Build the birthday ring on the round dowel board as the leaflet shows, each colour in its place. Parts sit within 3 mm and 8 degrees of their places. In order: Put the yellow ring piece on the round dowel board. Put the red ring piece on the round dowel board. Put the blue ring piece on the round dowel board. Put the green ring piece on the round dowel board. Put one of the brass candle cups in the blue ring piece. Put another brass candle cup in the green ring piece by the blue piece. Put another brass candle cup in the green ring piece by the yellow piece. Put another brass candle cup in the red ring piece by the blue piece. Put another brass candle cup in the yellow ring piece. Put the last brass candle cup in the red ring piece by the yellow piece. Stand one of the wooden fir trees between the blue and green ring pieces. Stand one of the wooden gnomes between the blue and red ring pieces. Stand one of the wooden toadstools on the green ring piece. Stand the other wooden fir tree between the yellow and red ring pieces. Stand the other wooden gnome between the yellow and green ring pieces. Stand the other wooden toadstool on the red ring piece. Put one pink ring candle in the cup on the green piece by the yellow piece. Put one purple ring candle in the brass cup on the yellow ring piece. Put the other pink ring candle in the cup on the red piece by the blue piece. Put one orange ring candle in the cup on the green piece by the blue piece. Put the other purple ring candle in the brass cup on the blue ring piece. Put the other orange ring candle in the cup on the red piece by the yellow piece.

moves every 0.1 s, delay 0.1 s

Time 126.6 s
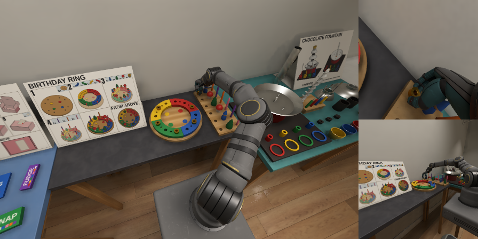C551 R529641425500600500467500594020t513522605i518555605m503553606e559581326

Rt500509498i500497499m501497499
Rt501512498i500496499m501496499
Rt501510498
Ri500495499m500495499
Rm500495498
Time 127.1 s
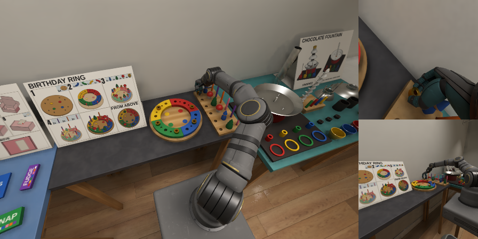C551 R529641425500600500467500594018t513524604i518554605m504554606e559581326

hold
R500496500
R499492500
R499488500
R500485500
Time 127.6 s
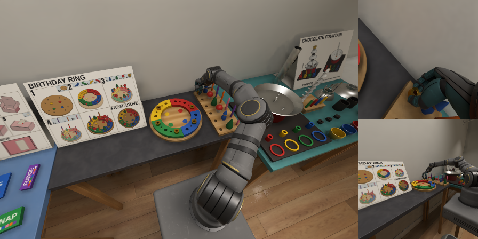C551 R529640425500600500467500594018t513523605i518554605m504553605e559580326

R500481500
R499478499
R492476496e499492496
R485477492
R474484485
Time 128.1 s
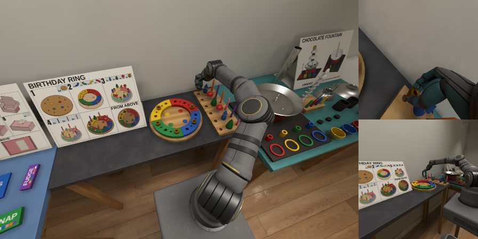C551 R528631424500600500467500594018t513523605i518554605m504553605e558577325

R465492479
R457498473
R452500469t500511497i499494498m500495498
R451500468t500512497i499493498
R453500470t501513496i499492498m500494498e484478490
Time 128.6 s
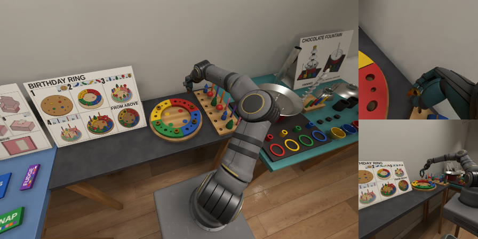C551 R512628414501600501467500594017t513524604i518554605m503553605e555568320

R459499473e485483492
R465499477
R473502482
R479505486t500511497i500494498
R487508492t500508498i500495498m501495498
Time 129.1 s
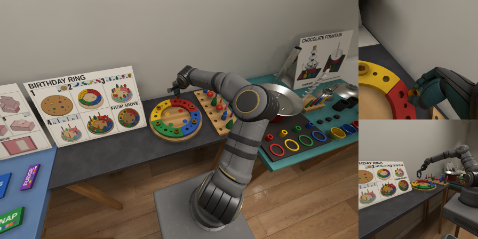C551 R496629404501600501467500595017t514524604i517553605m503553605e548560317

R493509496
hold
Rt500509498
hold
R500500500
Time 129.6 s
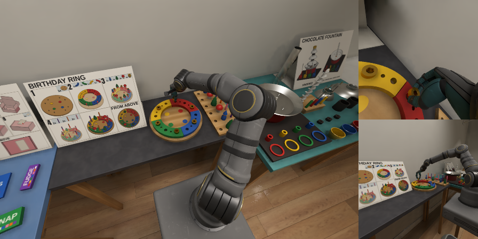C551 R493632402500600500467500594018t513523604i518553605m504553605e546559317

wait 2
R501500500500500499500
R502501501500500498500
R502502501
R502503501
R501505501
